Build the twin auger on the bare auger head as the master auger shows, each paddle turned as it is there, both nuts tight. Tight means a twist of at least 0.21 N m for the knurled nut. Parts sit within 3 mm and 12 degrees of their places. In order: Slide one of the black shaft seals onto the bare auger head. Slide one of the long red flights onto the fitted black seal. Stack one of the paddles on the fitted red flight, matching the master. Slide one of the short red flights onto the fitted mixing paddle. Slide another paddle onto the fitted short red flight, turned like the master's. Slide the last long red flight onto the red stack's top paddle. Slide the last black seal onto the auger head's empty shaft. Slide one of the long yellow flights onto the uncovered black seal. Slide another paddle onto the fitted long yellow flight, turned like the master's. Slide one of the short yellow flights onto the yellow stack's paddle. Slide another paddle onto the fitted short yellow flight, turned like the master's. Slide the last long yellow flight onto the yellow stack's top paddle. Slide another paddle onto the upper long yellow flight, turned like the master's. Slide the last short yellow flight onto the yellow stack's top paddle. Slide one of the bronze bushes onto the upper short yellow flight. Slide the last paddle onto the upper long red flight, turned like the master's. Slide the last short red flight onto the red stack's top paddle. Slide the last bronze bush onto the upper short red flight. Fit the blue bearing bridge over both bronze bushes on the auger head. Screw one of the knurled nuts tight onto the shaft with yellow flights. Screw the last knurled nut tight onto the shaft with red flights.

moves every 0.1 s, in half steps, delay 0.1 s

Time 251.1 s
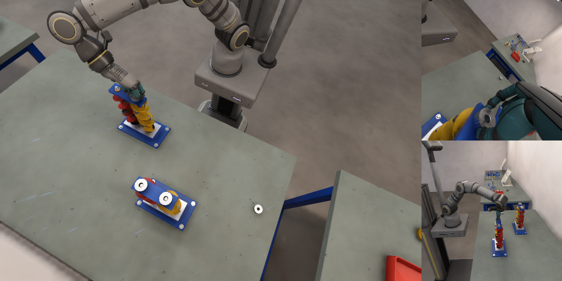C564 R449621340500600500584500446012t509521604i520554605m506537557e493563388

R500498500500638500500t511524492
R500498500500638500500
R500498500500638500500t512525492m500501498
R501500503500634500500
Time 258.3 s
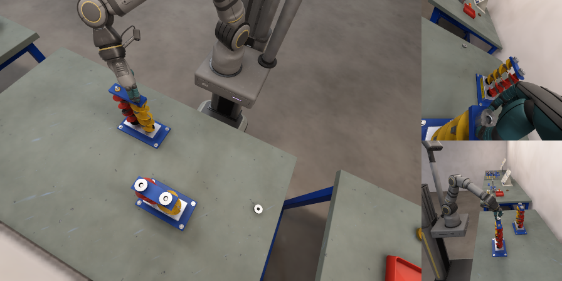C564 R449621341500600500538500408013t514521604i512557605m506536558e504554395

R497498497500574500500t500516495i503483495
R498498499498544499500t500513497i501487497m500500497
hold
Rt500514496i501486496m500500498
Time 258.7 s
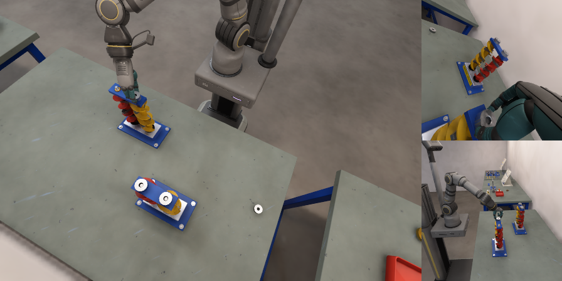C564 R449621340501600500502500400014t513520604i513557606m506536555e511550400

Rt501517495i502483494m500501498
R496498499499504502500t501521494i503479493
R496498499502542501500t501523493i503478492
R496498501502586501500t502525492i504476491
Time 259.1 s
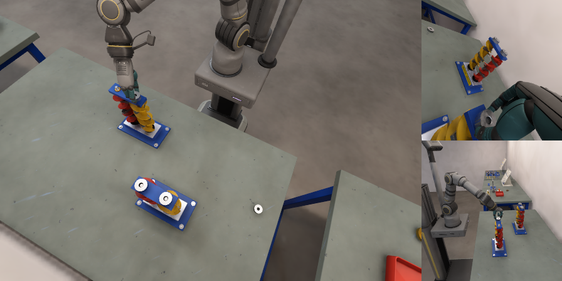C564 R449621340500600500500500400014t514520604i513557605m506537553e511550400

R497500501502606501500t501526491
R497498501499602502500t501525491
R500498500499590502500t504523492
R499498497497566501500t508522492i492478490
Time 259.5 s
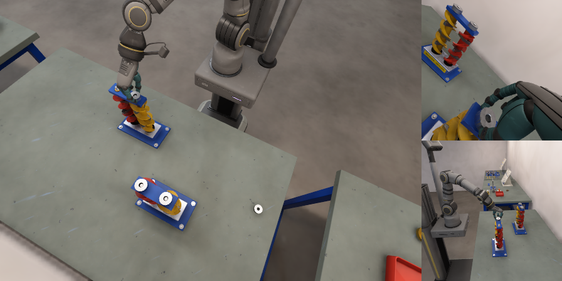C564 R449621341501600501444501417009t508523603i525553605m506537553e519548406

Rt511521493
R496498499500512500500t513516495i492483493m500501500
R496498501t512520494i496481492
Rt510523492i498479491
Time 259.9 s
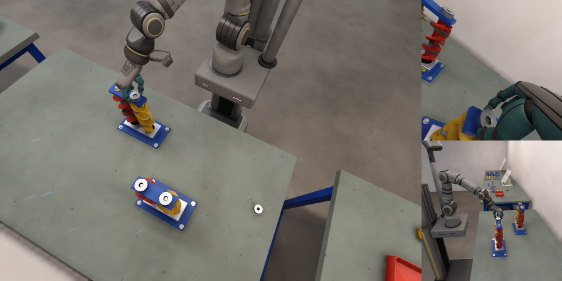C564 R449621340500600500427500431013t512521604i517555606m506538553e522548408

Rt508525491i500478491
R499498504501520498500
R498498506501548498500t504524491i504479492
R498498506500572500500
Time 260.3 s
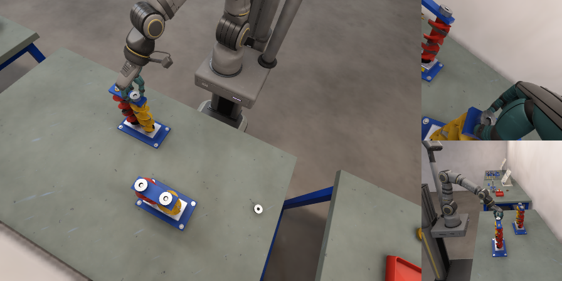C564 R449621340501600500424500435013t516521604i512556605m506538553e522548408

R497498508500592500500
R497498508500612500500
R495498507502608501500t505522493i502477491
R495498507501574503500
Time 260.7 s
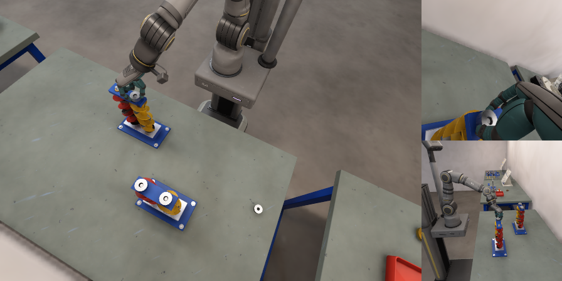C564 R449621340501600499400501493012t512522604i516556606m506538553e520548403

R497498509
Rt510523492i499477491
hold
Rt511524491i496477490
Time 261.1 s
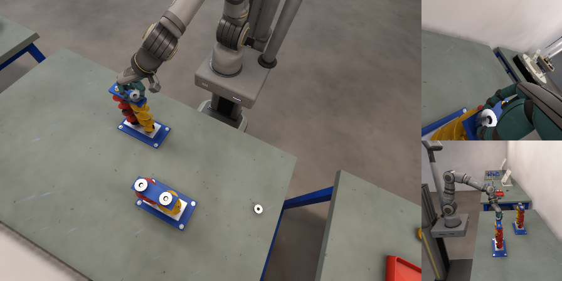C564 R449621340500600499400500507010t512522604i525552605m506538553e520549401

R497498501503510499500t509527489i491476487
R496500505503526499500t510527489
R499500515503536499500t512527489i501476489
Rt513528488i501477489
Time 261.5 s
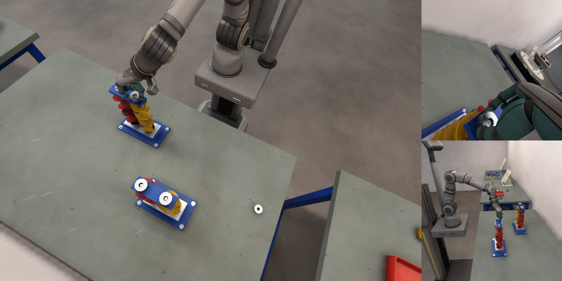C564 R448621339500600499401500515010t514523604i516553605m506538553e519549400

Rt496519492
Rt493504499
Rt493498502
Ri503482491
hold
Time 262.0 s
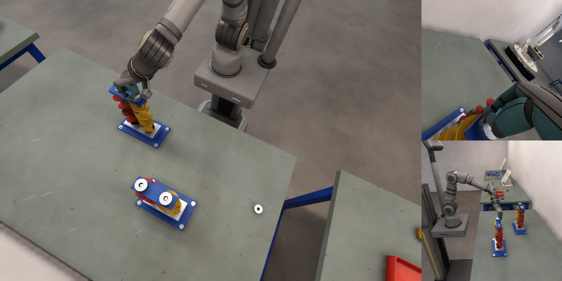C564 R447621338499600498402499522000t521545596i514548603m506538553e518550398

Rt495496502i502484492m500499500
Rt494485506i500497498m500499504
R510498514t491471509i497512502m500499507
Rt489465509i495519502m499499509
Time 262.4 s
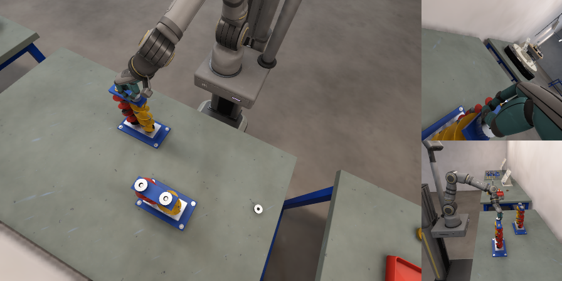C564 R447621339499600499403499523000t525545595i519549604m506537554e518550398

R511498510503484499500t487460508i496520501
R517500506503446497500t484455507i497511500
R519502505503410497500t482451504i499503499m500500501
R523502506501390496500t479445502
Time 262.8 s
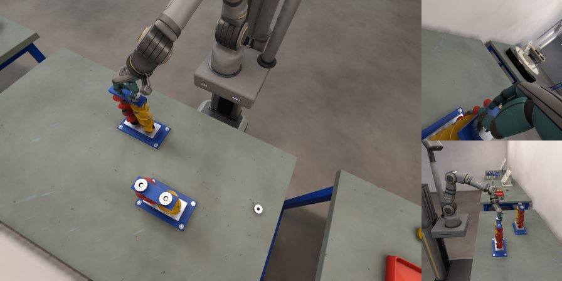C564 R446621340499600499401499514001t526540597i513569606m505536562e519549399

R524504509501390498500t476442500i500499500
R523504513503398499500t474441499
R510510519502408501500t474453493
R495502502499426502500t501505501
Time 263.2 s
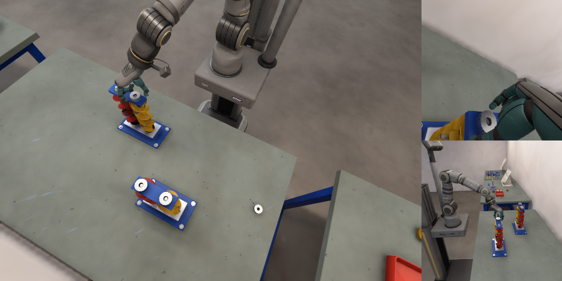C564 R449621340501600500412501452044t508495603i513569605m505536563e522548408

R496500499497454501500t509522505
Rt510524505
Rt506514501
R498500499
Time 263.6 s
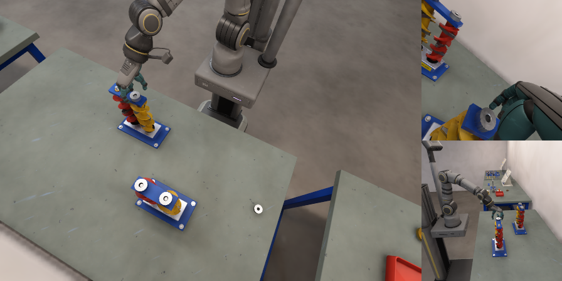C564 R449621341500600500433500425033t511506604i512568605m505536563e522548409

hold
Ri500495500
Rt500504500
Ri500495500
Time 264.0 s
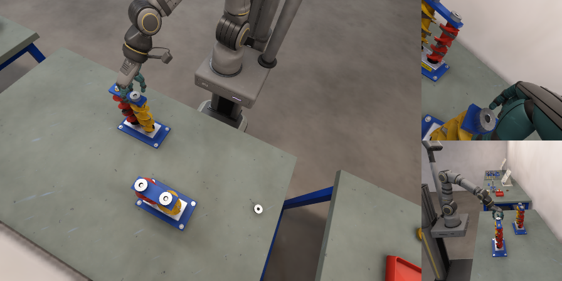C564 R449621341500600500433500426029t513510604i512567605m505536563e522548408

Rt500505500i500495500
Rt500504500i500495500
Rt500504500i500495500
Rt500504500i500495500
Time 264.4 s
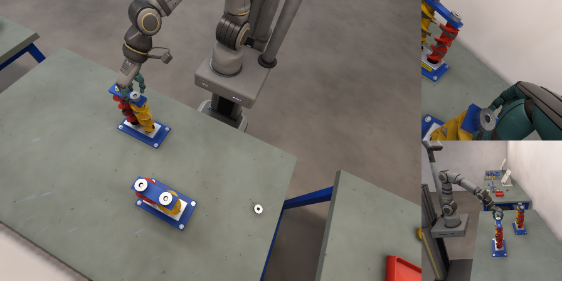C564 R449621341500600500433500426021t513515604i513561605m505536563e521548408

Rt500504500i500499500
Rt500504500
R500500500t500504500
Rt500504500
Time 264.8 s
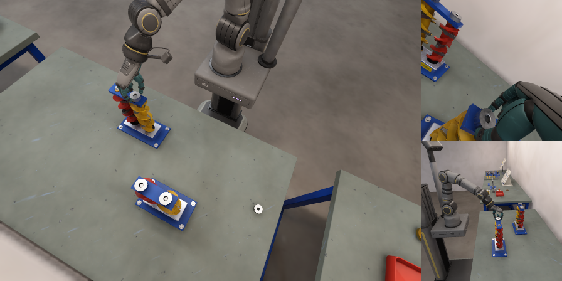C564 R449621341500600500433500426016t513520604i513560606m505536563e521548408

Rt500504500
Rt500507499i501489498m500500499
Rt501517495i503479494m500500497
Rt503526490i505471488
Rm500500497
R500500500501512498500t503527489i505472488m500500497
R500500500501540498500
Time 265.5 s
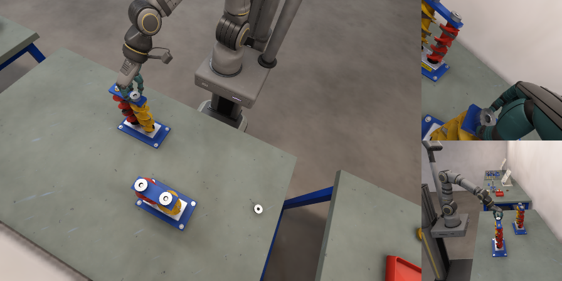C564 R449621341500600500433500426011t513523604i512557605m505536559e522548408

R498500499503564499500m500500497
R498500499500566500500
R496500499499544502500
Rm500500498
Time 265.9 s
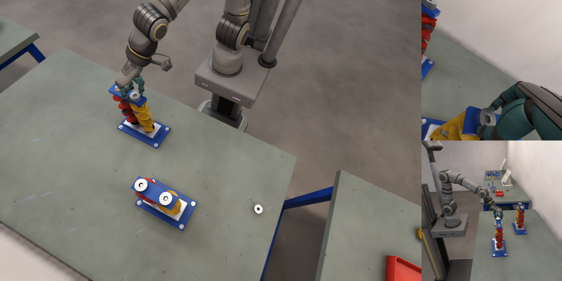C564 R449621341501600500414501448011t512523604i513557605m505536556e522548408

hold
hold
R498498499500518500500i504473489m500501499
R498498499500532500500
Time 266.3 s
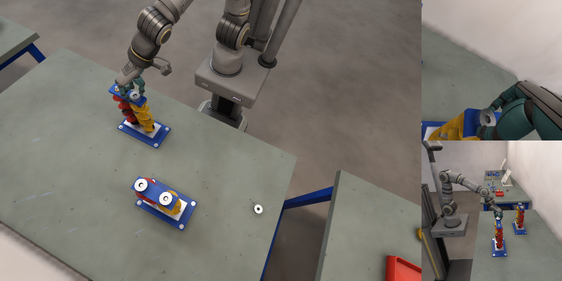C564 R449621341500600500410500456012t512522604i513557605m505536554e522548408

R498498499500532500500
hold
hold
hold
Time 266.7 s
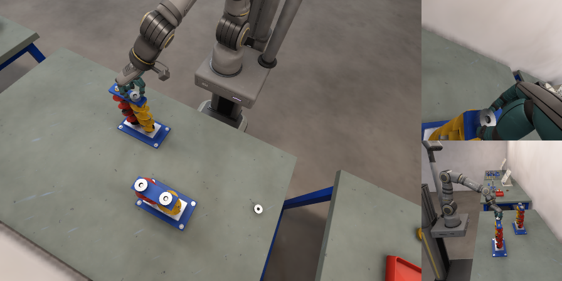C564 R449621340500600499404500470012t512522604i512557605m505537553e522548406

R497500501500518500500
R497500501500532500500
R497500501500532500500
hold
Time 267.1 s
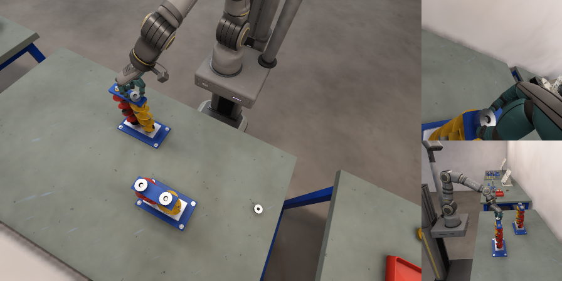C564 R449621341500600499402500478012t512522604i512557605m505537553e521548405

hold
hold
R497498501502518501500
R497498501500532500500t505528489m500501499
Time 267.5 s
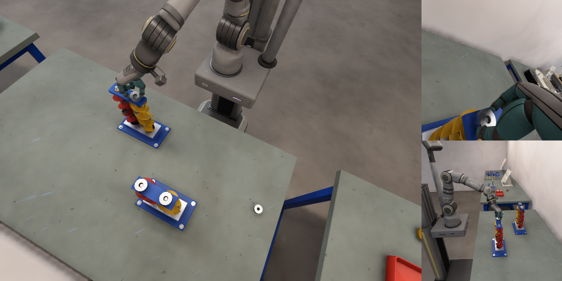C564 R449621340500600499401500486012t512522604i512557605m505537553e521548404

R497500501500530500500
R499500502500516500500
hold
hold
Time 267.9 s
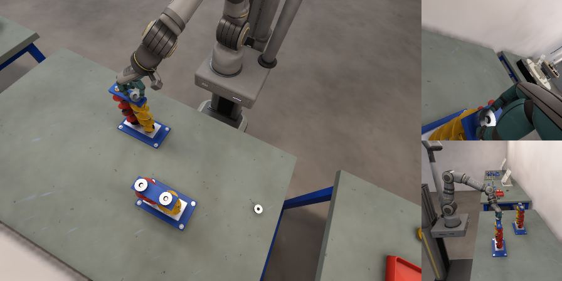C564 R449621341500600499400500501013t512522604i512556605m505538552e520548402

hold
R497500501500518500500
R499500502500532500500
R499500502500532500500
hold
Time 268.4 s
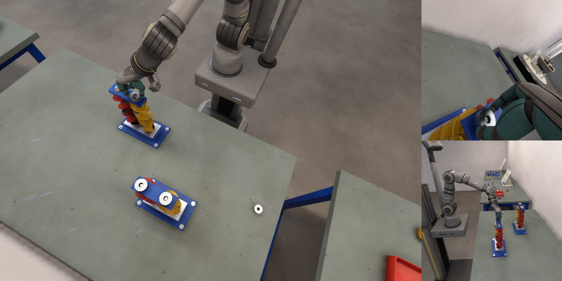C564 R449621341500600499401500513013t512522604i512556605m505538552e519549400

hold
hold
R499498502501518498500
R499498502501532498500
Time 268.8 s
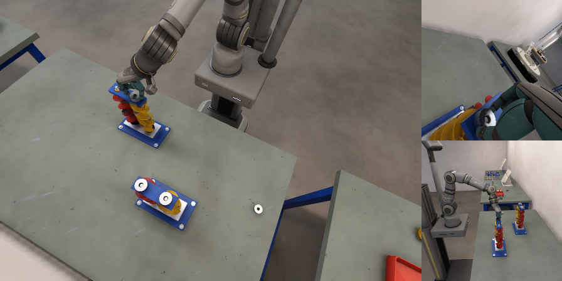C564 R449621341500600499401500517013t512522604i512556605m505538552e519549399

R499500502500532500500
hold
hold
hold
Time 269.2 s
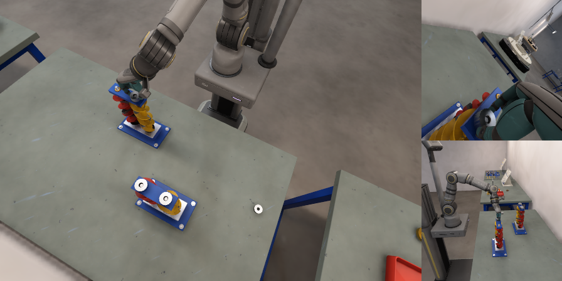C564 R449621341500600499405500532013t512522604i512556605m505538552e518550396

R499498502501518498500
R499498504501532498500
R499500502500532500500
hold
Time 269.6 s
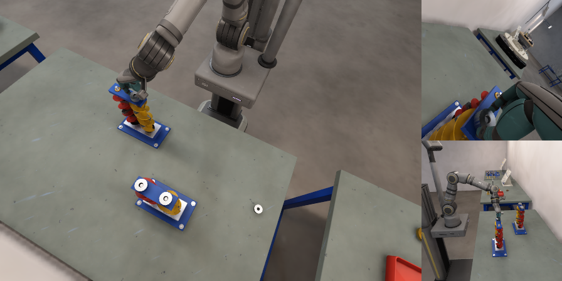C564 R449621341500600499408500540013t511522604i513556605m505538552e517551394

Rt508528489i505474490
hold
hold
Rt503515496i502486496
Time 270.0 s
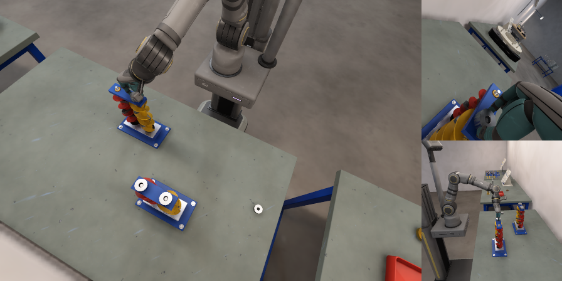C564 R449621340500600499411500547013t511522604i512557605m505538552e516551393

R499498504501500498500t499500500i500499500
Rt499499500i500501500
R499500502501492498500t500499500i500502500
R502500501500454500500t500499500i500502500
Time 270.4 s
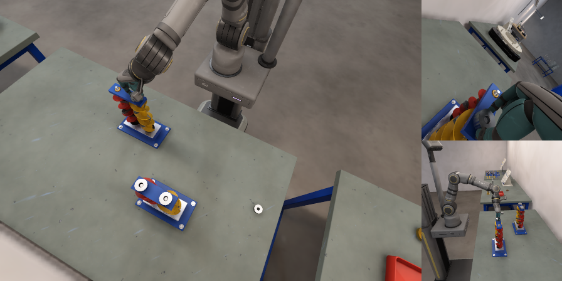C564 R449621341500600500411500547016t511519605i512558605m505538552e516551393

R503500499500412500500t500498500i500502500
R502500501500382500500t500492500i500507500m500499504
R502500501500374500500t501494500i500506500m500500505
R500500500500384500500m500500505
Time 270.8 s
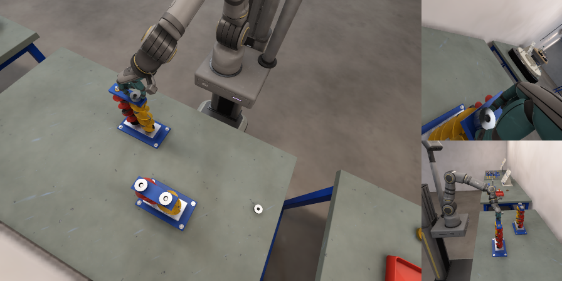C564 R449621341501600500400501506020t511516605i512562605m505538553e520549401

R498498499498400499500t501499500m500500505
R496498499498412499500t501500500m500499504
R496498499498416499500m500499504
R496498501497416501500
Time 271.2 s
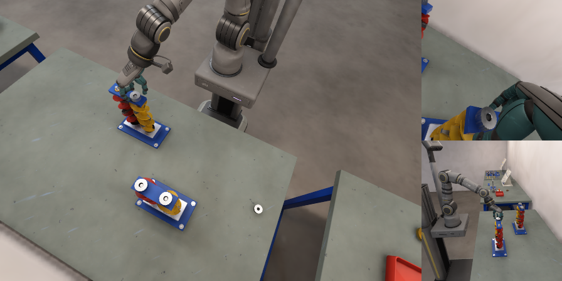C564 R449621341501600501417501445026t512513605i512566605m505537560e522548408

R496498499497416501500
R499500497498406499500
R497498497500390500500
R497498497498374499500
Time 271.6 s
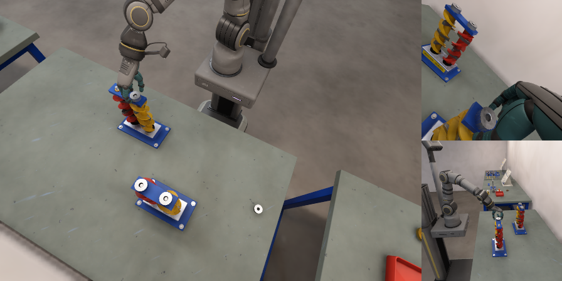C564 R449621341501600501462501407026t512513605i512566605m505537562e517549404

R497498497498366499500
R499500497498388499500
R500502500498432499500
hold
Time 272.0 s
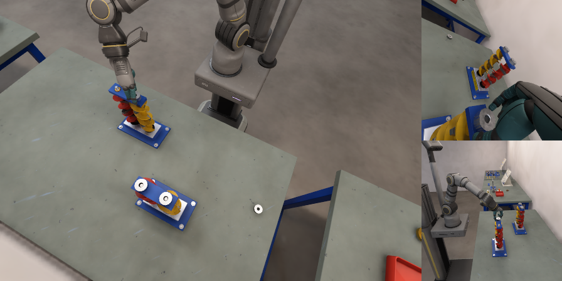C564 R449621341500600500528500404026t512513605i512566605m505537562e507553396

R502500501
hold
hold
Rt500505500i500494500
hold
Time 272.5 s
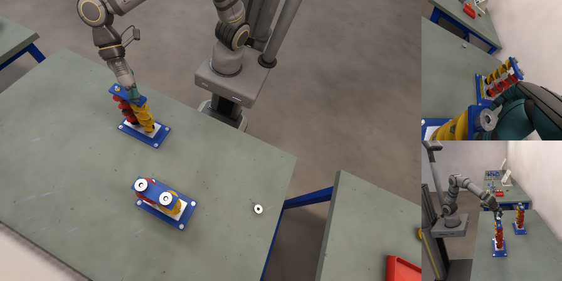C564 R449621341500600500539500408026t512513605i512566605m505537562e504554395

Rt500505500i500494500
Rt500505500i500494500
Rt500505500i500494500
Rt500505500i500499500
